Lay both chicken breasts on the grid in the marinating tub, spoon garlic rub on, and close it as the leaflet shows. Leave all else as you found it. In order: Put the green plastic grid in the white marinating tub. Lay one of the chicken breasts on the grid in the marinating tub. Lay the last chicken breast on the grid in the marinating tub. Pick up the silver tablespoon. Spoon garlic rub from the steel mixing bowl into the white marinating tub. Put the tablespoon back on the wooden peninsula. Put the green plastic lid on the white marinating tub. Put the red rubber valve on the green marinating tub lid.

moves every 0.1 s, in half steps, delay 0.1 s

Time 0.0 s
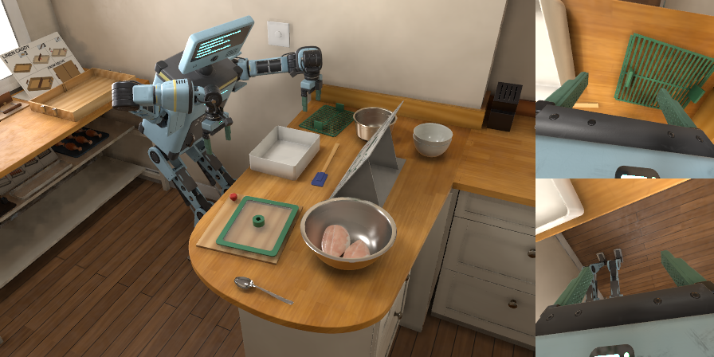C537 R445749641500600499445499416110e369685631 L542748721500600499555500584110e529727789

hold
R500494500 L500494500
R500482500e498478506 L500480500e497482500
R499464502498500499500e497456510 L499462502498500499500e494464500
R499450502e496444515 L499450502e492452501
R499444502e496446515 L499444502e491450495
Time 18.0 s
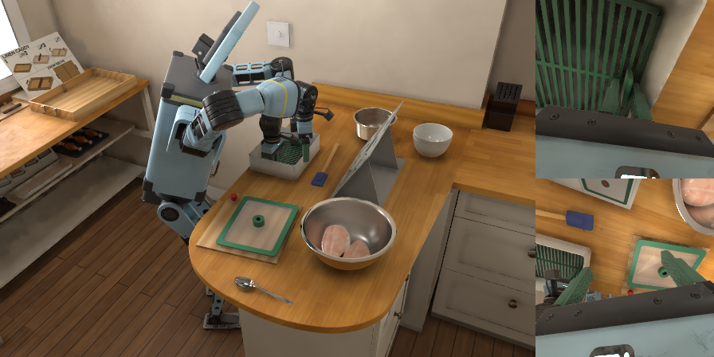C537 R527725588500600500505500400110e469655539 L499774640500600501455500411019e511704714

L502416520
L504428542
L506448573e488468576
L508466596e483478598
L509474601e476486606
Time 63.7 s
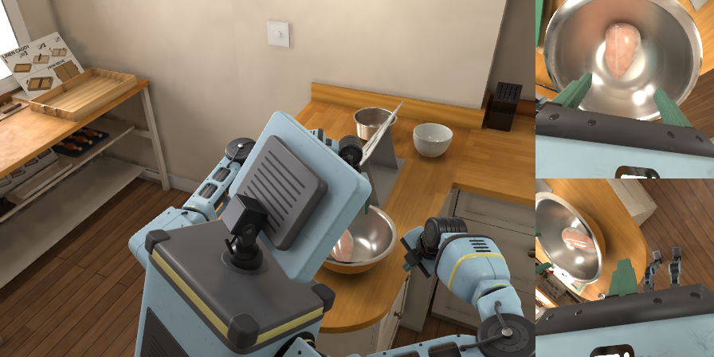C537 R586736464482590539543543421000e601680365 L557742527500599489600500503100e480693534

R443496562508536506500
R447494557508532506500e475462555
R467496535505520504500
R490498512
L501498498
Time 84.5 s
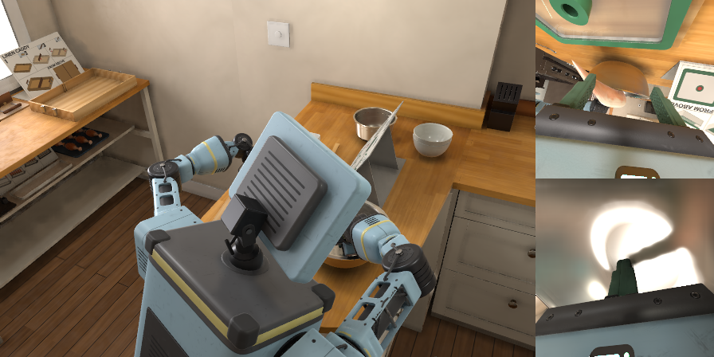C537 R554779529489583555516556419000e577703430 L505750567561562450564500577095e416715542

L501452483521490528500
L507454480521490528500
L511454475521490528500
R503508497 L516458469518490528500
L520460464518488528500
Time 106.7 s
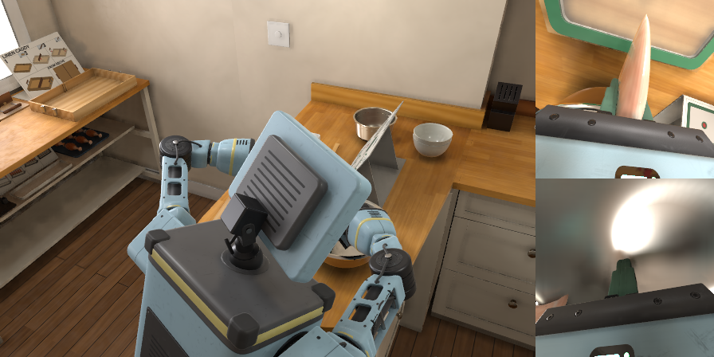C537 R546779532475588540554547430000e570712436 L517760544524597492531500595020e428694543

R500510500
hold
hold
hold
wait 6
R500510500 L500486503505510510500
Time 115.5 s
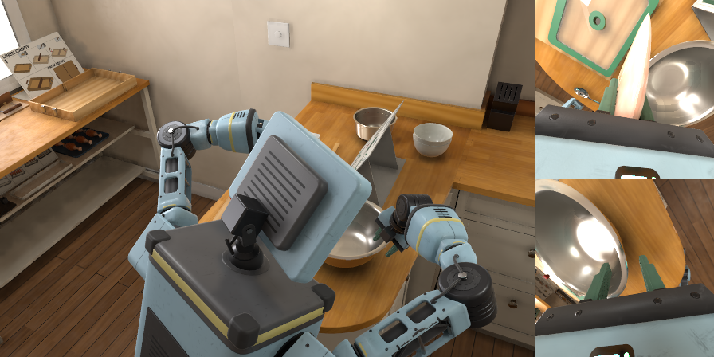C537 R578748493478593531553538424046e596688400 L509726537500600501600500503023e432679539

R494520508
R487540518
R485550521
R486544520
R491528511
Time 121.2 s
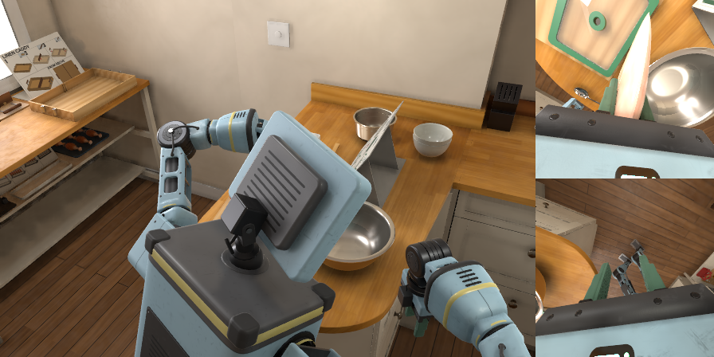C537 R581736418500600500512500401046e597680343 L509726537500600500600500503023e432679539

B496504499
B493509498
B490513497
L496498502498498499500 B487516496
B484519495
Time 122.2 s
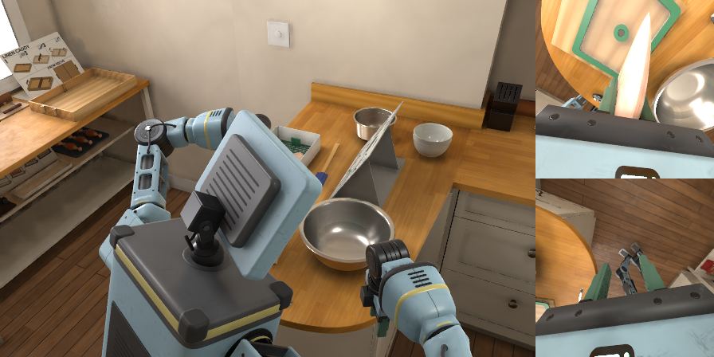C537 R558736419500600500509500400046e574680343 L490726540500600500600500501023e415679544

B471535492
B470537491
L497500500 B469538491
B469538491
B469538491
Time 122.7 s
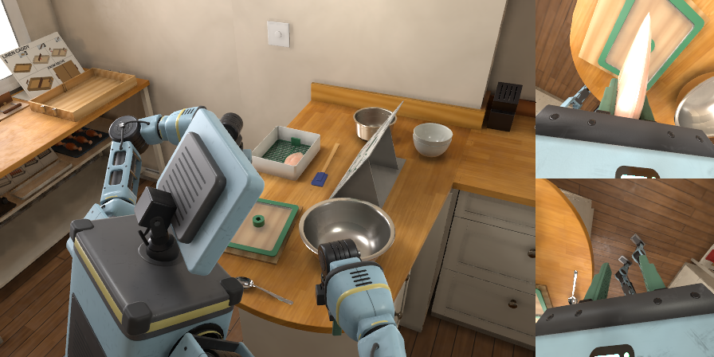C537 R533736421500600500506500400046e547680344 L468726544500600500600500497023e394679551

B469538490
B469537490
B470536491
B471535492
B472534492
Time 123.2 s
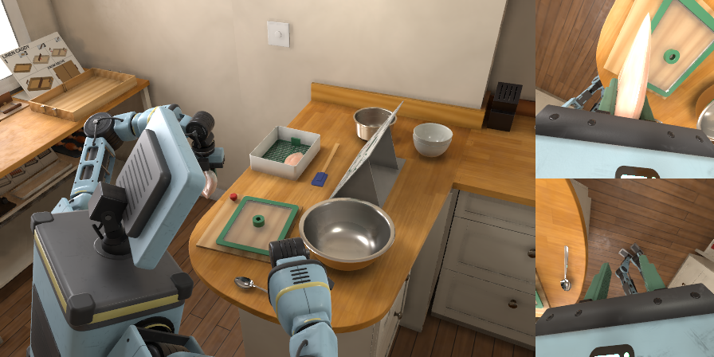C537 R508736423500600500502500400046e518680346 L447726549500600500600500494023e373679558

B474531493
B477528493
B479525494
B482522494
B484519495
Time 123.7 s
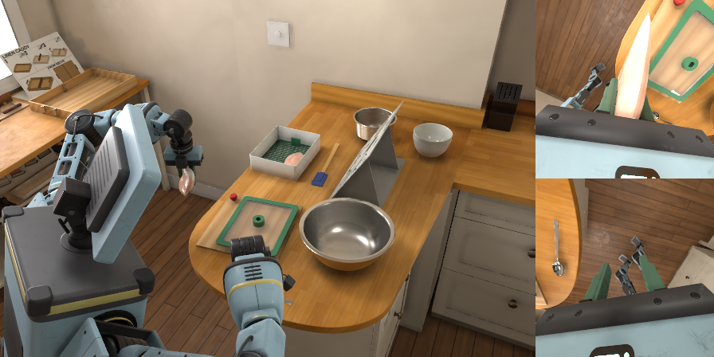C537 R488736426500600500499500400046e495680349 L430726553500600500600500491023e356679565

B487516496
B490512497
B494508498
B497504499
hold
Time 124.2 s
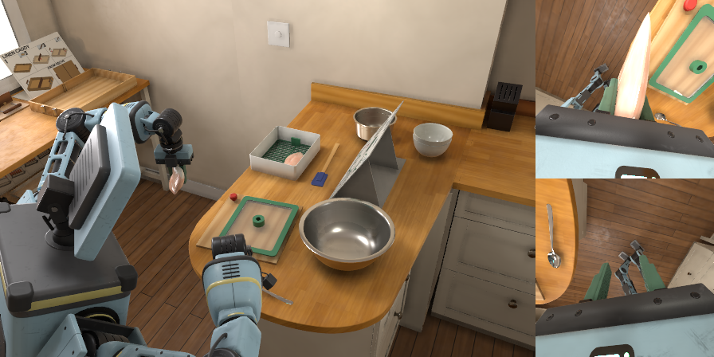C537 R479736428500600500498500400046e484680350 L423726555501600500599499490023e348679568

B500501499
B501503498
B501505497
B501507496
B501509495
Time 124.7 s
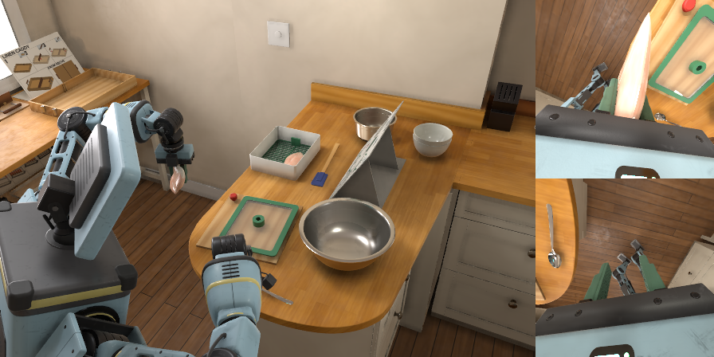C537 R479736428500600500497500400046e483680351 L424726556500600500599500489023e349679569

B502510494
B502512493
B502513492
B502515491
B503516490
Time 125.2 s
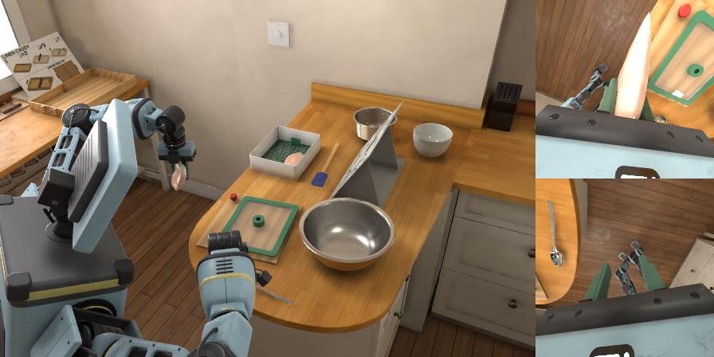C537 R476736431500600500495500400046e479680354 L425726561500600500599500487023e350679575

B504518489
B504519488
B504521487
B504522486
B504524485
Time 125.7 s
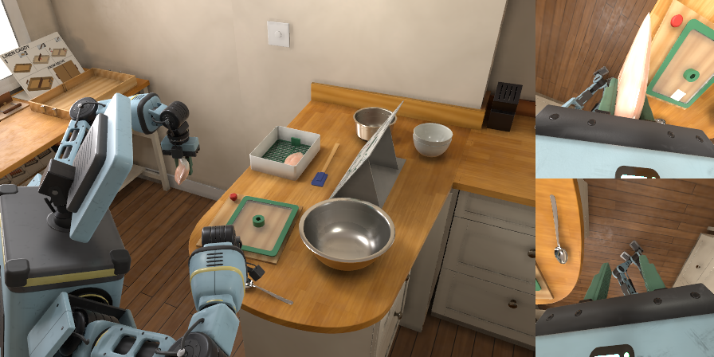C537 R472736436500600500490500400046e472680359 L427726568500600500598500482023e352679586

B504525485
B505526484
B505527483
B505528482
B506530482
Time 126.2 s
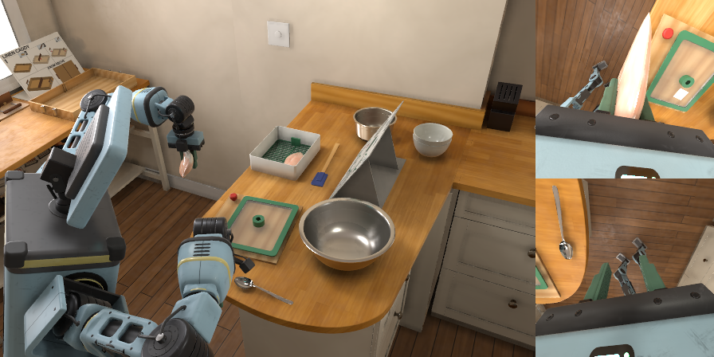C537 R467736443500600500484500401046e462680366 L430726578500600500597500476023e356679600

B506531481
B506532480
B506533479
B507534479
B507534479
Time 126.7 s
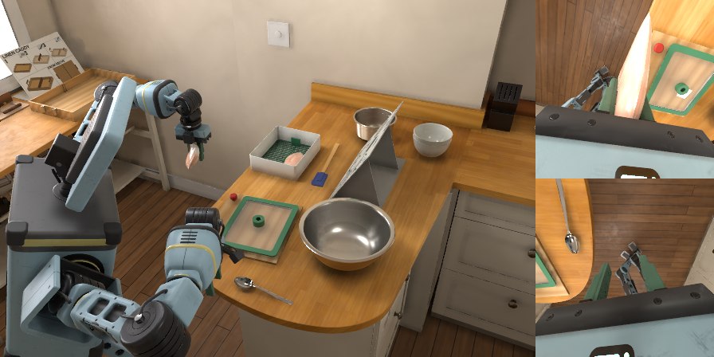C537 R461736453500600500477500403046e450680375 L434726589500600500595500469023e363679616

B507535478
B507536477
B507537477
B507538477
B507539476
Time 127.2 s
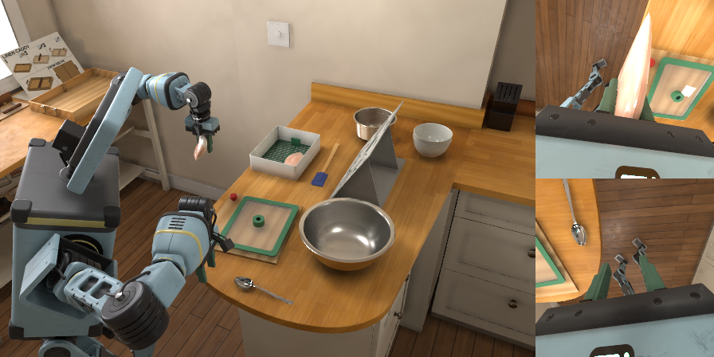C537 R456736464500600500468500405046e438680387 L441726602500600500592500461023e372679635

B508539476
B508539476
B508539475
B508540475
B508540475
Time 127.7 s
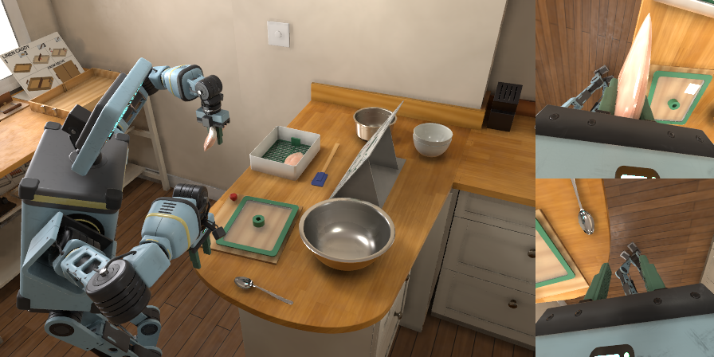C537 R451736476500600500460500409046e426680402 L449726615500600500588500452023e383679655

B508540475
B508540475
B508541475
B507541475
B507540475
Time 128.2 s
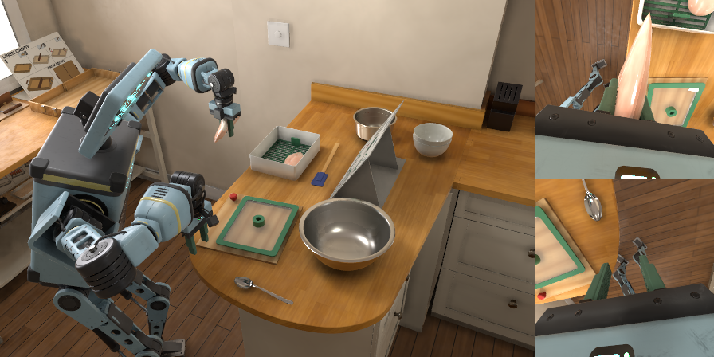C537 R447736490500600500451500413046e416680418 L458726628500600500583500444023e397679674

B508540475
B508540475
B508540475
B508539475
B508539476
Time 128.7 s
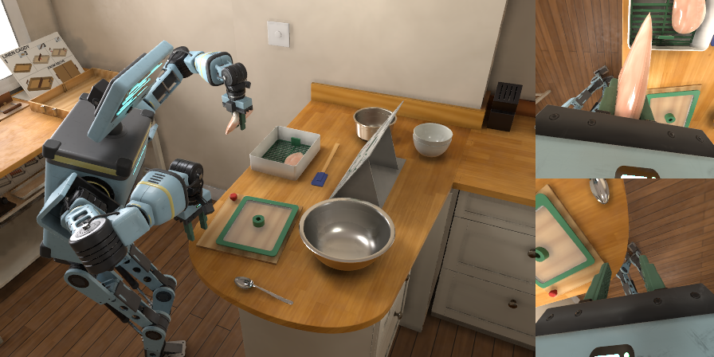C537 R444736503500600500443500418046e406680435 L469726640500600500577500436023e412679691

B507539476
B507538476
B507537477
B507537478
B507536478
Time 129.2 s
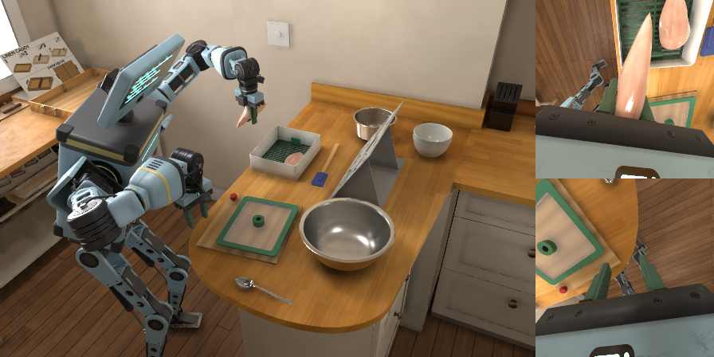C537 R443736516500600500436500423046e399680452 L480726650500600500571500430023e428679706

B507535478
B507534479
B506533479
B506532480
B506531481
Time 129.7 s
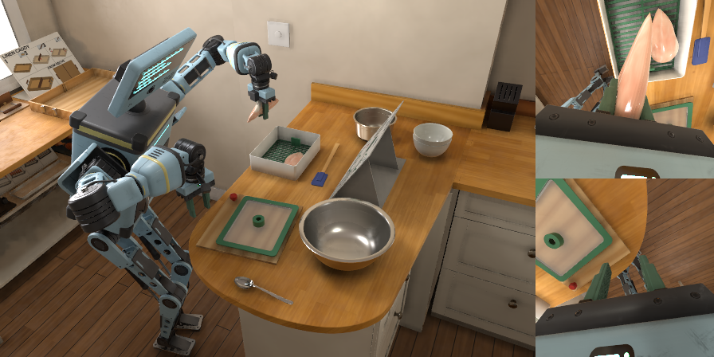C537 R443736528500600500430500429046e394680467 L491726659500600500565500424023e444679719

B506530481
B506529482
B505528483
B505527484
B505525484
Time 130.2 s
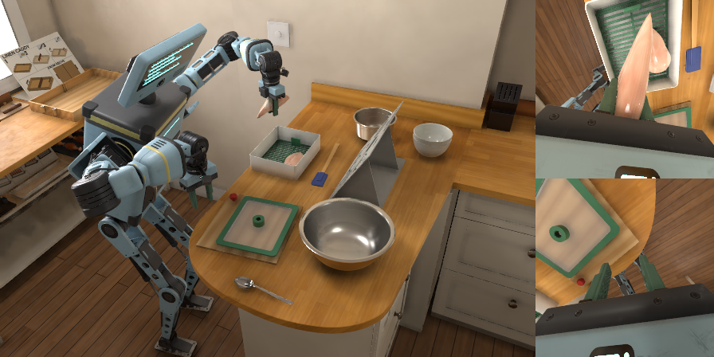C537 R444736538500600500425500434046e390680481 L501726665500600500559500420023e458679729

B504524485
B504523486
B504521487
B504519487
B503518488
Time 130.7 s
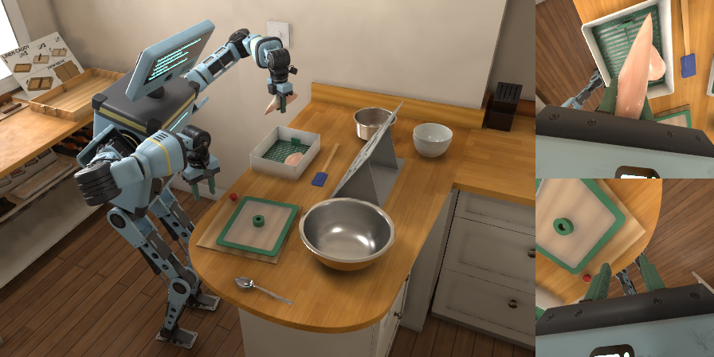C537 R445736546500600500421500438046e388680492 L508726670500600500555500416023e470679736

B503517490
B503515491
B503514491
B502512492
B502511494
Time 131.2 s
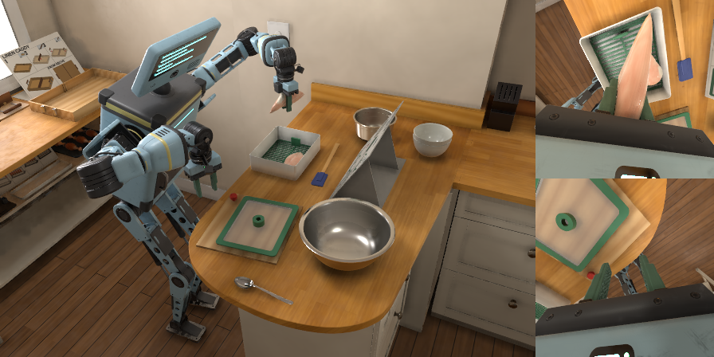C537 R446736551500600500419500441046e387680500 L514726672500600500552500414023e478679740

B501509495
B501507495
B501505496
B501504498
B500503499
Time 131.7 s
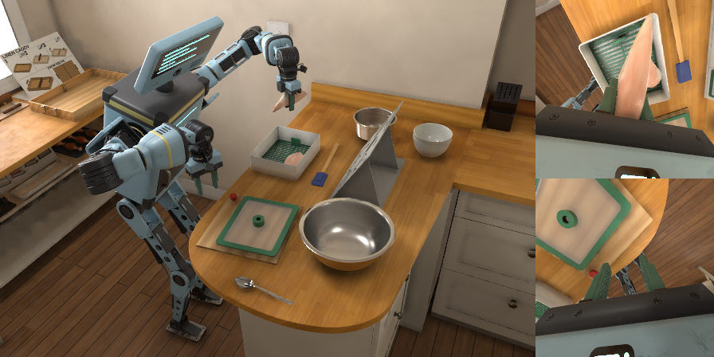C537 R446736553500600500418500443046e386680504 L517726673500600500550500414023e483679742

hold
hold
hold
hold
hold
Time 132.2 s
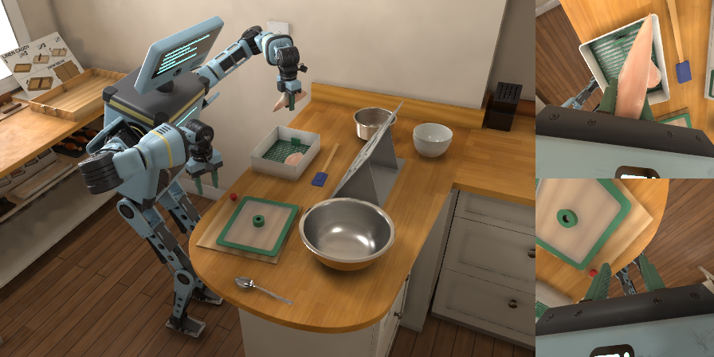C537 R446736554500600500418500443046e386680505 L517726674500600500550500413023e483679742

hold
hold
hold
L487516497506488505500
L475534495511476512500
L471540494514472514500
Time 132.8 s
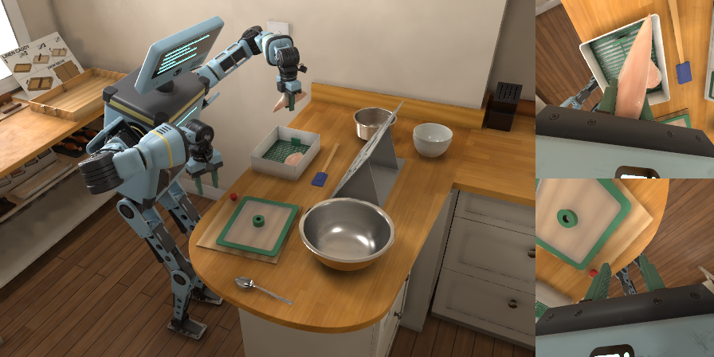C537 R446736554500600500418500443046e386680505 L516728673499600501553502415023e484679742

L471540494514472514500
L472540492514472514500
L471540491513472516500
L472538492513472516500
L471540494513472516500
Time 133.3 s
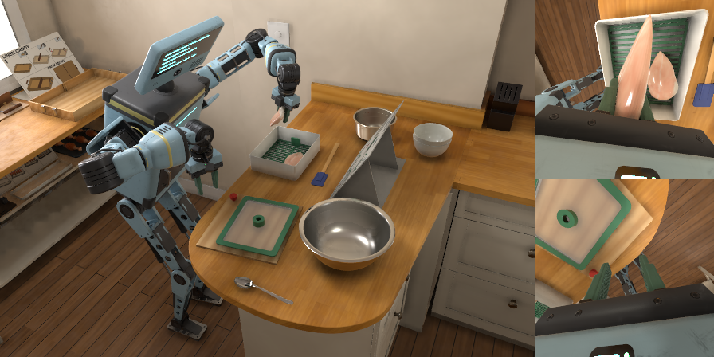C537 R446736554500600500418500443046e386680505 L508739672483598512572521434023e488681735

L471544494514474517500
L471550494516478519500e518512473
L473556498516482521500e520516467
L477560502516486524500
L481566504515494529500
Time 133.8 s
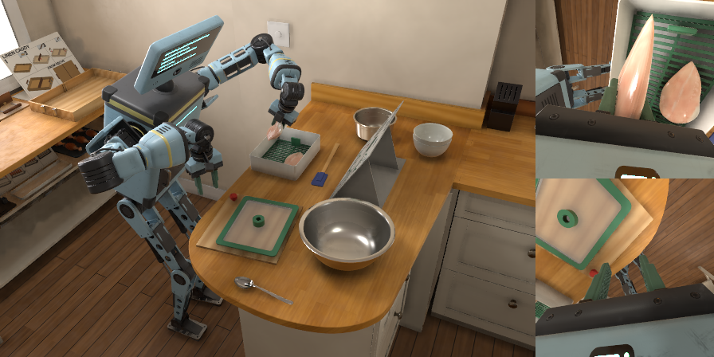C537 R446736554500600500418500443046e386680505 L500752670463591520579542456023e493684728

L485564506512498526500
L488556505509500518500
L492548504505500510500
L495544503
L496538502
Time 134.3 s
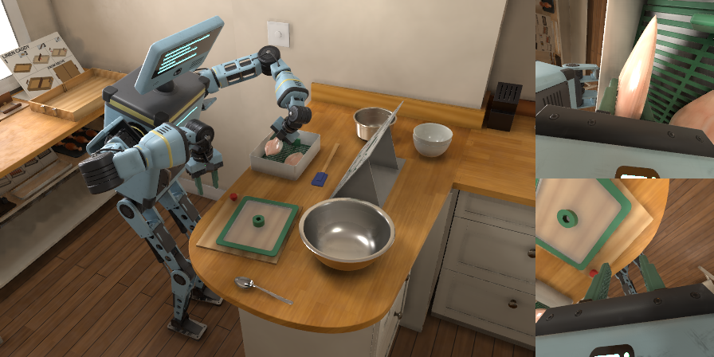C537 R446736554500600500418500443046e386680505 L497769671445579528570562464023e498695720

L497522500
hold
L500500500
hold
L500500500500500500515
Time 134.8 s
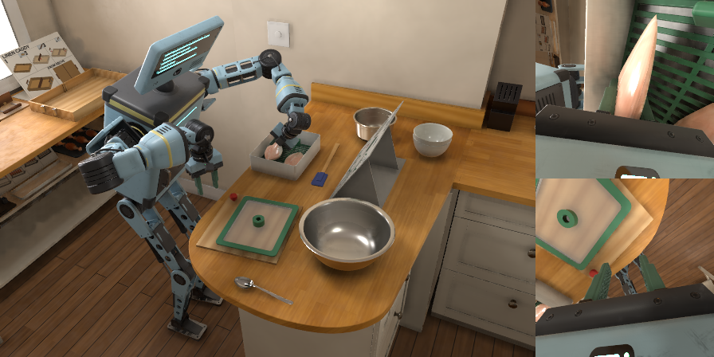C537 R446736554500600500418500443046e386680505 L496774672445579528570562464023e499698720

L500500500500500500513
hold
hold
L502504501500500500513
L507498498
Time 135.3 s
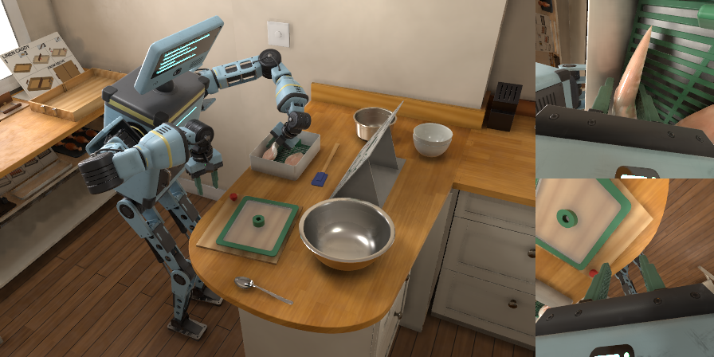C537 R446736554500600500418500443046e386680505 L496774672445579528570562464036e499698720

L514498496500500500517
L516494493
L515490492501500498525
L515486492
L515484492
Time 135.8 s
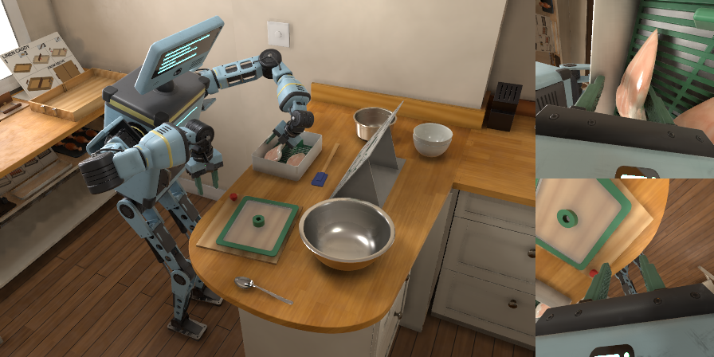C537 R446736554500600500418500443046e387680505 L499771670445579528570562464068e499697718

L522474490
L530460486
L533452483498500499500
L528448482498500496500
L515446479493500486500
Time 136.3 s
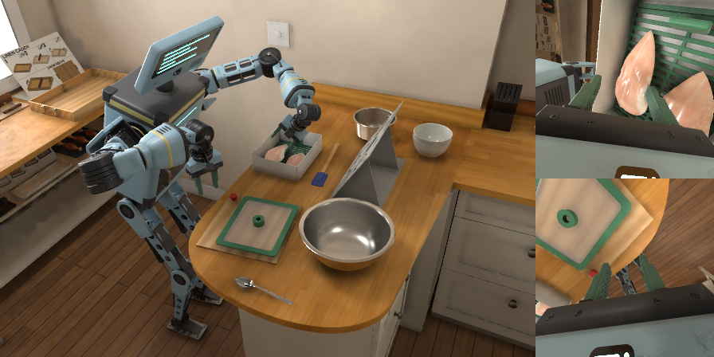C537 R446736554500600500418500443046e386680505 L506761667446579528571561464072e499694714

L502442479488500477500
L493442481485500471500e479446532
L489446483485500469500
L489448483485500469500
L489452483485500471500
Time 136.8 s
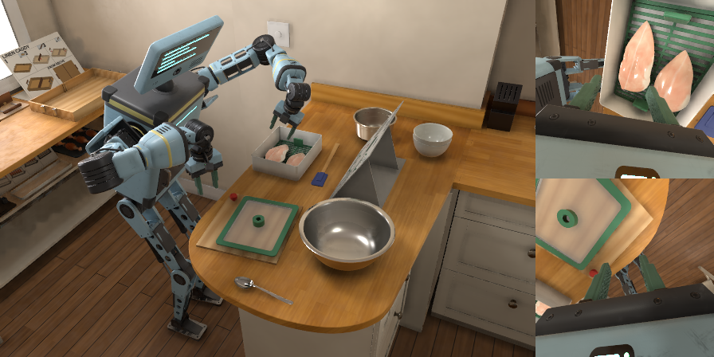C537 R446736554500600500418500443046e386680505 L505746661467593517583537458072e495682720

L493470489491500482500
L498490496497500495500
hold
hold
B500500499
